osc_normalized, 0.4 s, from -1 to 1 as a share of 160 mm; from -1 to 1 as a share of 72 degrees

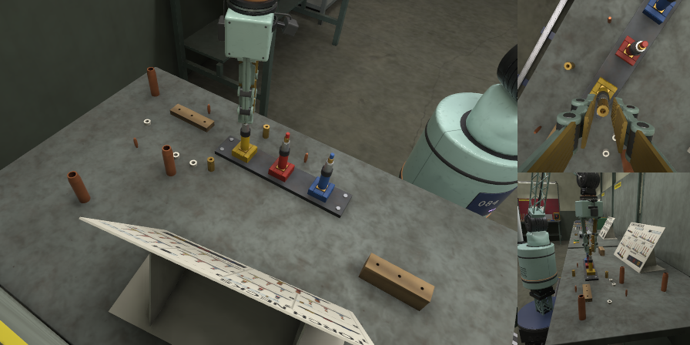R -77 -661 163, 0 0 -100, 94 -34 0, 27. Base. Camera 545 -818 699, -62 20 -76, 23 97 6

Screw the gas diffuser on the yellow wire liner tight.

[0.000, 0.000, 0.000, 0.000, 0.000, 0.000, 1.00, 0.000, 0.000, 0.000]
